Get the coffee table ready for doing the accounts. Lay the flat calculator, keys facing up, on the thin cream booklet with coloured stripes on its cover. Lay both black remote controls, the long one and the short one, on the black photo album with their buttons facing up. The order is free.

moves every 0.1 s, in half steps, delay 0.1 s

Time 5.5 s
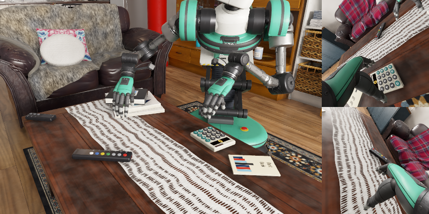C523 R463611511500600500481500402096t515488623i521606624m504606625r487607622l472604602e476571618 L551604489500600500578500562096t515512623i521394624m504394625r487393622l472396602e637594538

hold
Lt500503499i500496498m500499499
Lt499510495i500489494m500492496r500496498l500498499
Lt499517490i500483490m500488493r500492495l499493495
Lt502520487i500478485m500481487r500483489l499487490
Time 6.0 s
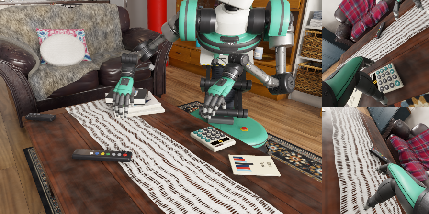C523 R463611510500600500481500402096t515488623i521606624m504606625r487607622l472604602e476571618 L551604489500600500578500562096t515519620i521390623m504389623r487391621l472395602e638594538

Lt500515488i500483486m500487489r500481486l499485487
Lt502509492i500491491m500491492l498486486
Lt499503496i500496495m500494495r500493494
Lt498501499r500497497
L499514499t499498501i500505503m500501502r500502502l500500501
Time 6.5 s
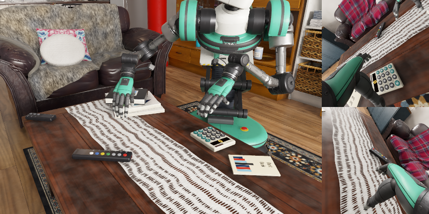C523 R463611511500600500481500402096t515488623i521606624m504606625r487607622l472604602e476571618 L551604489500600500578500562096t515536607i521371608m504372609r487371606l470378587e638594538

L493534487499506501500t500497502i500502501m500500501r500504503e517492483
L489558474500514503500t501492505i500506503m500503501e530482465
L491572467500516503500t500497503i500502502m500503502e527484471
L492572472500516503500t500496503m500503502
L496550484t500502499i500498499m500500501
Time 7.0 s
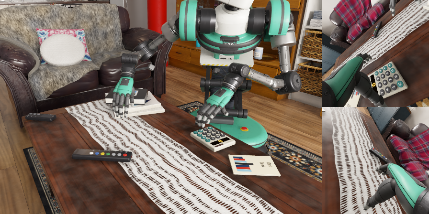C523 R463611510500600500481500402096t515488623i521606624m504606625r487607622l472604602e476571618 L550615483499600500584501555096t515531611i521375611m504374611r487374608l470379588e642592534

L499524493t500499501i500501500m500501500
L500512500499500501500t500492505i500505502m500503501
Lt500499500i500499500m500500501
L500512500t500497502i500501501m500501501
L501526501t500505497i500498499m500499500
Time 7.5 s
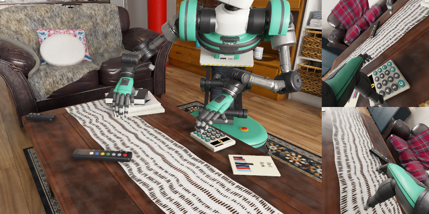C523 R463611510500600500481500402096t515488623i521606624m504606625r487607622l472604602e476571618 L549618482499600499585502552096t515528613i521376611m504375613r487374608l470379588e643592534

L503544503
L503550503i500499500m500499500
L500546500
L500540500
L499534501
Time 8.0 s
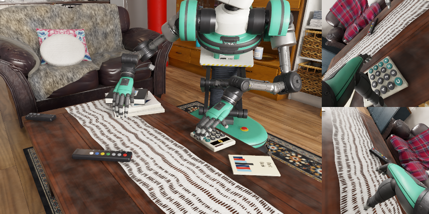C523 R463611510500600500481500402096t515488623i521606624m504606625r487607622l472604602e476571618 L549626482499600499585501552096t515531611i521375611m504375613r487374608l470379588e643593536

L501528501
L500522500
L500518500
hold
hold
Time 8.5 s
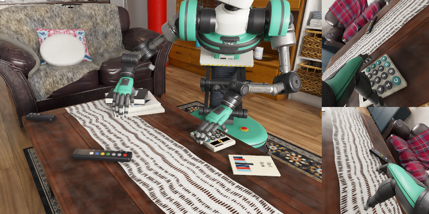C523 R463611510500600500481500402096t515488623i521606624m504606625r487607622l472604602e476571618 L549630482499600499585502552096t515531611i521375612m504375613r487374608l470379588e643593537

hold
hold
Lt500499501i500502502m500503502r500501501
Lt500493505i500508506m500508506r500507506l502505505
Lt500489508i500512509m500512509r500511509l502509508
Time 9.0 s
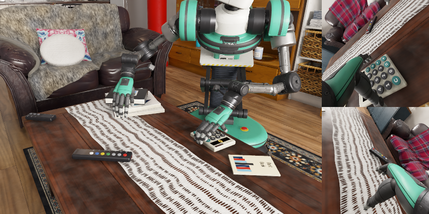C523 R463612510500600500481500402096t515488623i521606624m504606625r487607622l472604602e476571618 L549630482499600499585502552096t515531612i521376613m504376614r487375609l470379588e643593537

Lt500490506i500513508m500512508r500511508l501509508
Lt501493504i500513508m500513507r500513508l500509508
Li500507504m500506503r500512505l500510508
Lt500497502i500501500m500505502r500505503l500505504
Lt500503499i500502501m500501500r500505501l500504503
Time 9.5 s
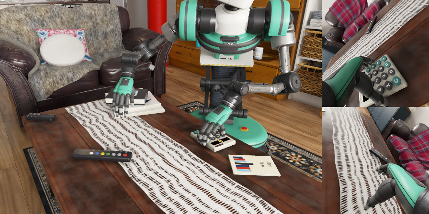C523 R463611510500600500481500402096t515488623i521606624m504606625r487607622l472604602e476571618 L549630482498600499585502552096t515519619i521390623m504392624r487393621l472394601e643593537

Lt500495501i500509503m500503501r500502501l500504502
Lt501481504i500515504m500507501r500504501
Lt501468506i500519504m500510501r500505501
hold
Lt499470505i499523505m500514501r500506501l500503502
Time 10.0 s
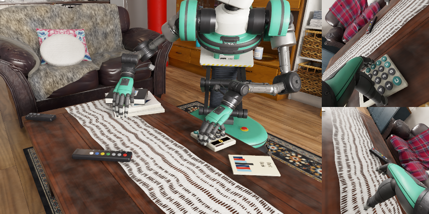C523 R463611511500600500481500402096t515488623i521606624m504606625r487607622l472604602e476571618 L549630482498600499585502552096t516516620i521393623m504394625r487394621l472399604e643593537

Lt499468504r500507502
hold
L500508500t499467504i500523505
L500494500
L499474499
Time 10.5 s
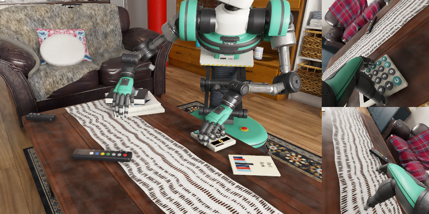C523 R463612510500600500481500402096t515488623i521606624m504606625r487607622l472604602e476571618 L549630482499600500585501552096t516516621i521393624m504395625r487394622l472402606e643593537

L497450500t497469503m501514501r501506501
L499440501
L499460501
hold
hold
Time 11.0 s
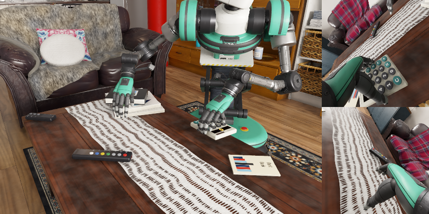C523 R463611510500600500481500402096t515488623i521606624m504606625r487607622l472604602e476571618 L549618482499600499585502552096t517515621i521392623m504394625r488394621l472402606e643592534

Lt496470503i499525506m500516501r501508502
hold
hold
L500506500
Lt496470503m501515501
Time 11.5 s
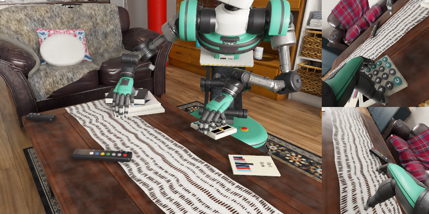C523 R463612510500600500481500402096t515488623i521606624m504606625r487607622l472604602e476571618 L549618482499600499585502552096t516516621i521392623m504394625r488394621l472402606e642592534

hold
Lt496472503i500524506
hold
Lt496477502i499521505m501513501r500506501
L504508490500496500500t495486502i499516505m501510501r500504501
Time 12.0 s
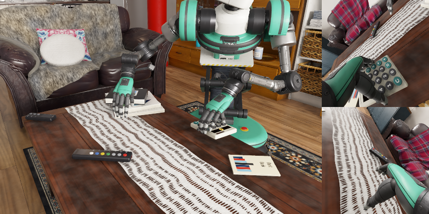C523 R463612510500600500481500402096t515488623i521606624m504606625r487607622l472604602e476571618 L549617482499600499585502552096t516516622i522392623m504394625r488394621l472402606e642592534

L515508469500486500500t495496499i499512504m501508501r500504501
L526506450500476500500t497498499i499510504m501507501r500504501
L534504440500468500500m500507501r500505501
L535502438500464500500t500485504i499512504m500507501r500504501
L534504440500464500500t501475506i499513504m500507501r500504501
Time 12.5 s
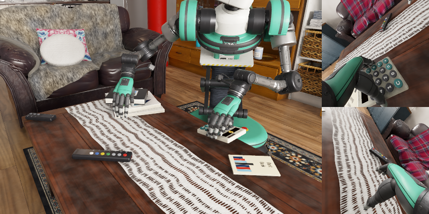C523 R463612510500600500481500402096t515488623i521606624m504606625r487607622l472604602e476571618 L555617472499600499574501568096t513521618i521396625m504397626r488396622l472402606e643591533

L532508441499464499500t501476506i500508502m500506500r500503501
L531508443499464499500t500474507i500512502m500510500l501503501e495494489
L529508444499464499500t498477506i500513502m500512500e503486477
L531508443497464500500i500513502e503484475
L531508443499464501500t497478505i500511502m501510500e495488483
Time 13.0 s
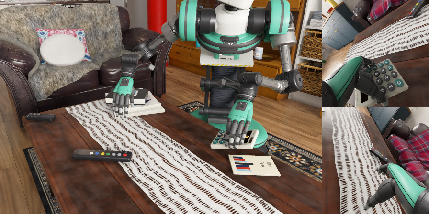C523 R463612510500600500481501402096t515488623i521606624m504606625r487607622l472604602e476571618 L564617456499600499547501588096t516519620i521397625m504397626r487396622l473404606e642590530

L529510444500464500500t497479505i500510502l499500500e488488484
L531514443500464500500i500510502e495480474
L532518441499464499500e496478473
L531526448499468499500t497481503m500512500r501504501
L519538465500478500500
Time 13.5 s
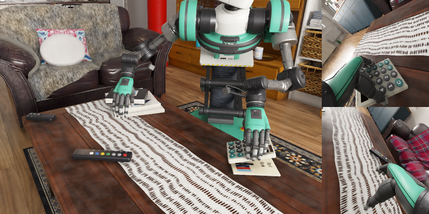C523 R463612510500600500481500402096t515488623i521606624m504606625r487607622l472604602e476571618 L573619441500600499516501599096t516517621i521396625m504395625r487395622l472404606e641585524

L510544482500488500500t497483503i500511502e500494492
L504542493t496486503i500510502m501511501r501503501e509494492
L503536500t496491502i500508502m501510501e509496497
L500534503m501511501r500504501l501501501e503500500
L500526503500500500500t497487502i500509502m500512501
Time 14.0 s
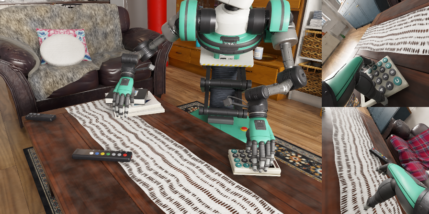C523 R463611510500600500481500402096t515488623i521606624m504606625r487607622l472604602e476571618 L576626437499600498508502600096t515517621i521396625m504395625r488396622l472404606e640583522

Lt497490502i500507502m500511501r500501500
L501524501
Lt498490502i500508502r500502501
Lt498488503
R497510486t500504501i500495501m500495500r500495500l500497502 Lt499493502i500504501m500506501r500501500
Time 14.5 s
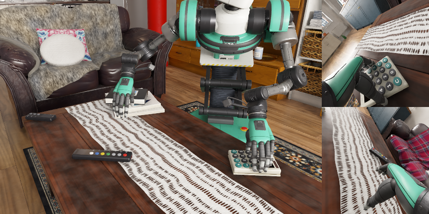C523 R463611511500600500481500402096t515488623i521606624m504606625r487607622l472604602e476571618 L575626437499600496508504600096t515517621i521396625m504395625r488396622l473405607e641584522

R491510456 L503520503t500499500i500500501m500501500r500500499
R480508427i500495501m500495500r500495500l500497502 L503518503t500500499i500499499m500499500r500499500l500499500
R471506409t500504501m500499500r500497500l500497501 L501516501t500501499i500498499m500498500r500498500l500498499
R468504400t500509502i500496501m500499500l500498501 L501510501t500502499i500498500m500498500r500498500l500498499
R469502396t500503501i500499500 L500506503t500502499i500498500m500497499r500498499l500497498
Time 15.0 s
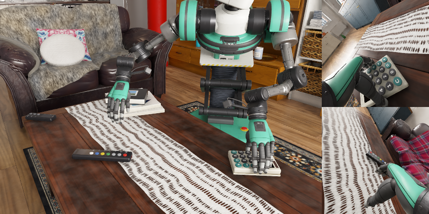C523 R459612495500600501481501402092t515493624i521600626m504601625r488600622l472599605e470570605 L576628437499600498508502600096t515519619i521393623m504393625r488394622l473405607e641584522

R471504395t500505501i500498500m500498500 L500494503t500505497i500492496m500491495r500492495l499489494
R469510393t500507501i500497501m500497500 L499474501t500509494i500488493m500490493r500486491l499479486
R468516395t500509501i500496501m500497500 L508450503t501509494i500487491m500487491r500489493
R468522398t500495498i500502499m500501500 L529434513t498505496i500491493r500492494
R473528406t500491498i500504499m500501500 L549428525t499502498i500496496r500495496
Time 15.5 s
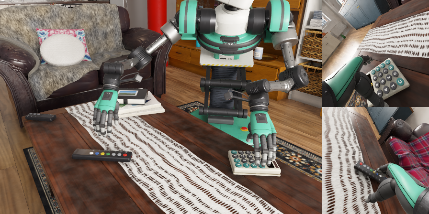C523 R452612467501600501481502402077t515504626i521595627m504598625r488600622l472599605e472571575 L577618438499600498508502600096t516529614i521380616m504380616r488380614l473387595e642583521

R480536422 L560430534l499496496
R487536446 L569432537l499496496
R493526473 L574438537e566490508
L573448535
L566464531l499497497
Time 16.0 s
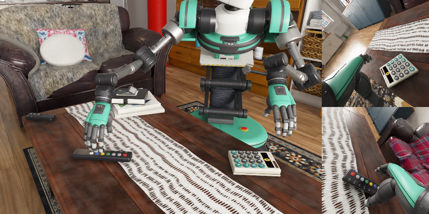C523 R448617452500600501481501402090t515494624i521600626m504599625r488600622l472599605e480568554 L594598448499600497508503600096t515530612i521377613m504377614r488376610l472383593e657582524

L549480522l499497497
L527496510
hold
hold
hold
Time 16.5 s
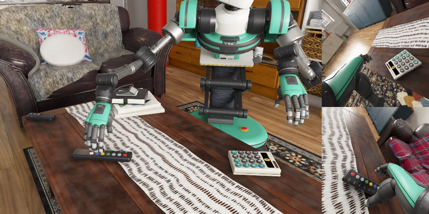C523 R448617452500600501481501402090t515494624i521600626m504599625r488600622l472599605e480568554 L602593452499600498508502600096t515530612i521377613m504377614r488376610l471382591e665581527

hold
hold
hold
hold
R501528501
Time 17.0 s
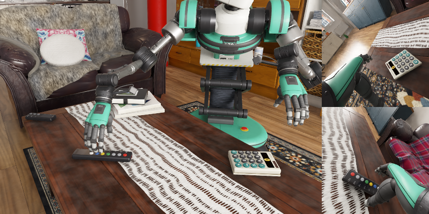C523 R448617452500600500481500402090t515494624i521600626m504599625r488600622l472599605e480568554 L602593452499600498508502600096t515530612i521377613m504377614r488376610l471381591e665581527

R501546501
R501554501
R501546501
R500538503
R501532501
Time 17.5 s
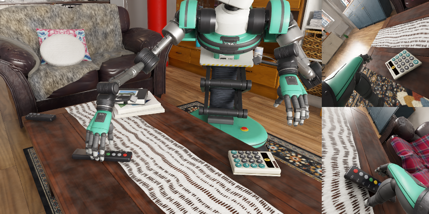C523 R449626452500600501481501402090t515494624i521599626m504599625r488600622l472599605e482569553 L602593452499600498508502600096t515530612i521377613m504377614r488376610l471381591e665581527

R500526500
R500522500
R500516500
hold
hold
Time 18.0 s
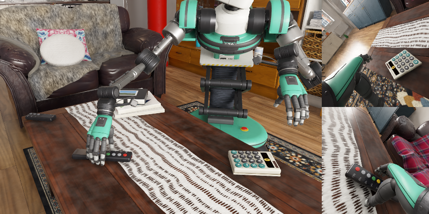C523 R449630452500600500481500402090t515494624i521599626m504599625r488600622l472599605e483570553 L602593452499600498508502600096t515530612i521377613m504377614r488376610l471381591e665581527

hold
Rt500506500i500495500m500494500r500495500l500498501
Rt500511500i500490500m500489500r500489500l501494503
Rt500512500i500489500m500488500r500488500l501493503
Rt500511500i500490500m500488500r500488500l501492503
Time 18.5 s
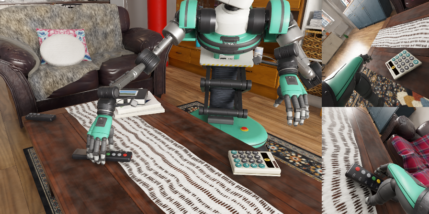C523 R449630452500600500481500402074t515502625i521592626m504591625r488592622l472596607e483570553 L602593452499600498508502600096t515530612i521377613m504377614r488376610l471381591e665581527

Rt500511500i500489500m500488500r500488500l500490502
Rt500511500i500490500m500488500r500488500l500488501
Rt500510500i500489500m500489500r500489500l500488500
R500508500t500509500i500495500m500495500r500495500l500490500
Rt500497500i500494500m500501500r500501500l500496500
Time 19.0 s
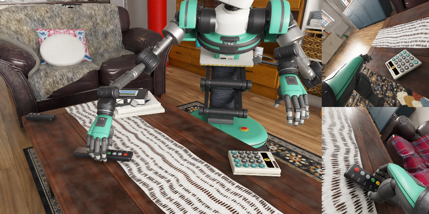C523 R449630452500600500481500402045t515515625i521576626m504576626r487576622l473578609e483570553 L602593452499600498508502600096t515530612i521377613m504377614r488376610l471381591e665581527

Rt500506499i500496499m500498499r500499499l500494500
Rt501520496i500489498m500493498r500497499
Rt502534491i500484496m500490497r500496499
Rt503535489i499482495m500490497r500496499
Rt502535489i499480495m500488497l500498500
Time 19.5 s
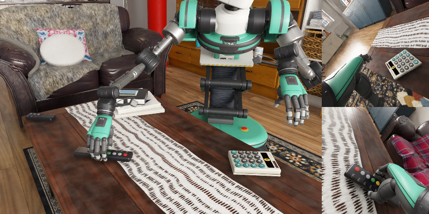C523 R449630452500600501481501402042t516517624i521574626m504575625r487575621l473572609e483570552 L602593452499600498508502600096t515530612i521377613m504377614r488376610l471381591e665581527

Rt502533490l500497500
Rt501531492i500481496
Rt500528493i500483497m501489498r501497500l500499500
R500500500t499524495i500485497m501491498
R500484500t499521495i500487497m501492498
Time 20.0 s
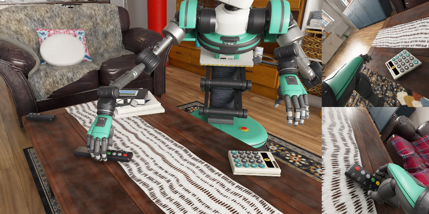C523 R449629452500600501481501402042t516517624i521574626m504574626r487575621l472569609e483570552 L602593452499600498508502600096t515530612i521377613m504377614r488376610l471381591e665581527

R499464499t498518496i500489497m500493498r500498500
R497446500t499516497i500490498
R499438501t499518497
R499440501t500523495i500488498m501492498r500497499
R500460500t501526494i500487497
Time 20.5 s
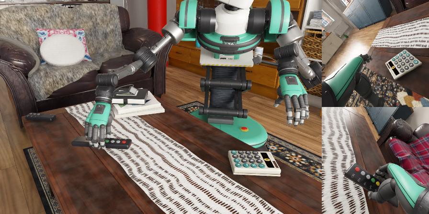C523 R448616452500600500481500402043t515516624i521574625m504574625r488575622l472569609e480568555 L602593452499600498508502600096t515530612i521377613m504377614r488376610l471381591e665581527

R500484500t501527494
Ri499486497m500491498
hold
hold
R504508533
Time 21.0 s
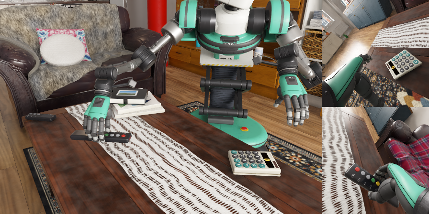C523 R448611452500600501481501402043t515516624i521574625m504574626r487575621l472569609e479567555 L602593452499600498508502600096t515530612i521377613m504377614r488376610l471381591e665581527

R509508567t501525495i500487498
R512508596500498500500
R515504608500496500500
R515502616t500524495m500492498
R515500616501496499500t500522496i500488498
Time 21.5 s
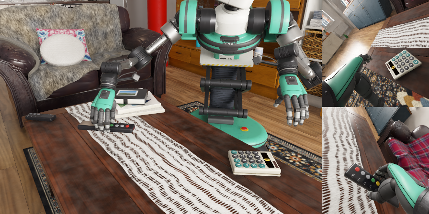C523 R450610473499600500482500402043t515516624i521574626m504574626r487575621l472569609e472571575 L602593452499600498508502600096t515530612i521377613m504377614r488376610l471381591e665581527

R515500616
R516498615501494499500t500521496i500489498r500498500
R518498613501494499500t500520496m501493498e515484611
R518500613503494497500
R515498616503496497500
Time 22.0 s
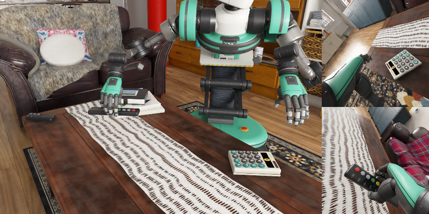C523 R453608503499600499486499401043t515516624i521574626m504574626r487575622l472569609e469566607 L602593452499600498508502600096t515530612i521377613m504377614r488376610l471381591e665581527

R513494615501496499500
R512494613503496500500
R512494613503496500500
R511496615503496500500
R511498615503496500500
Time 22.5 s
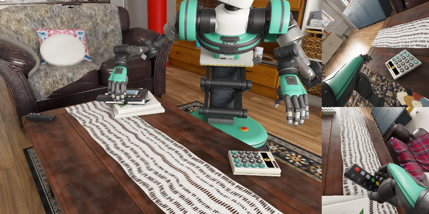C523 R455604533500600499489499401043t515516624i522574626m504574626r487575622l472569609e485569632 L602593452499600499508502600096t515530612i521377613m504377614r488376610l471381591e665581527

R513500615501496499500
R515502616501496499500
R515500616501496499500
R515500616501496499500
R513506615501496499500
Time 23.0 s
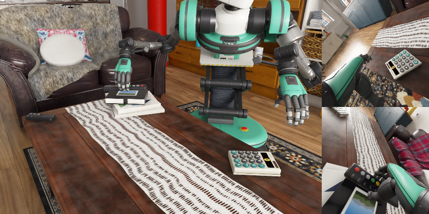C523 R457601563500600499493499400043t515516624i522574626m504574626r487575622l472569609e507567649 L602593452499600498508502600096t515530612i521377613m504377614r488376610l471381591e665581527

R512514608
R508528584503498500500
R503542552
R501548524
R500544508
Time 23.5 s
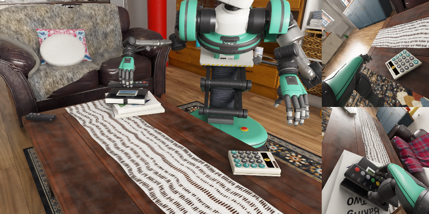C523 R459606584500600500495500400043t515516624i522574626m504574626r487575622l472569609e525564655 L602593452499600498508502600096t515530612i521377613m504377614r488376610l471381591e665581527

R500534503
R501528501t501520497i499489498
R501520501
hold
hold
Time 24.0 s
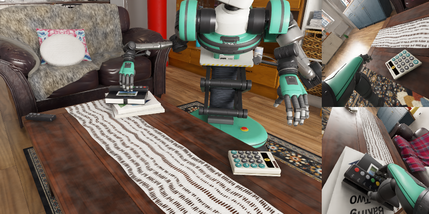C523 R459612584500600500495500400043t515516625i521574626m504574626r487575622l472569609e526565654 L602593452499600498508502600096t515530612i521377613m504377614r488376610l471381591e665581527

Rt501516497i500492498m500495498
Rt500505500i500497500m500498500r500499500
Rt500499500i500501500m500501500r500501500l500501500
R499510499t500499500i500501500m500501500r500502500l500502500
Rt500499500i500502500m500502500r500503500l500503500
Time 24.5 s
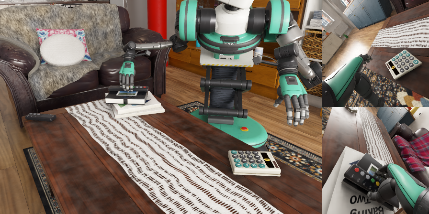C523 R459611584500600500495500400046t515514625i521575626m504575626r487575622l473570609e526565654 L602593452499600498508502600096t515530612i521377613m504377614r488376610l471381591e665581527

Rt500498500i500502500m500503500r500503500l500503500
Rt500495500i500507500m500506500r500505500l500507500
Rt500491500i500511500m500510500r500510500l500517500
Rt500488499i500515499m500514499r500514500l500517499
Rt500492499i500510499
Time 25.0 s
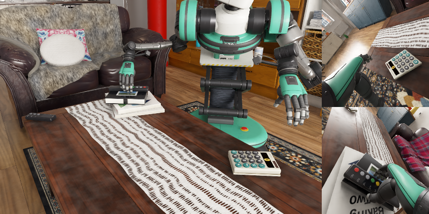C523 R459612584500600500495500400062t515507625i521584626m504584626r487584622l472584610e526565654 L602593452499600498508502600096t515530612i521377613m504377614r488376610l471381591e665581527

Rm500506500l501504499
hold
Rl500502499
R499508501t500501500l499502499
hold
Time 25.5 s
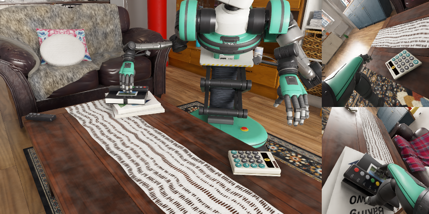C523 R459612584500600500495500400076t515501624i521592625m504592625r487592622l473591608e526565654 L602593452499600498508502600096t515530612i521377613m504377614r488376610l471381591e665581527

Rl499503499
R500504500
R494478497500502500500
R482456493500504500500
R448460478500514500500
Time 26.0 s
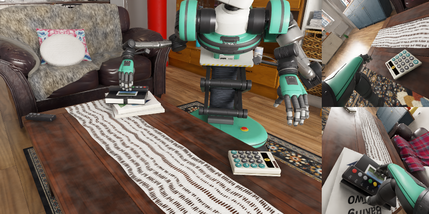C523 R457607584500600500494500400075t515502624i521592625m504592625r487592622l472592608e525565655 L602593452499600498508502600096t515530612i521377613m504377614r488376610l471381591e665581527

R417480463500522500500
R399496453501528499500
R398504449501532499500
R399510450501534501500
R400514451501534501500
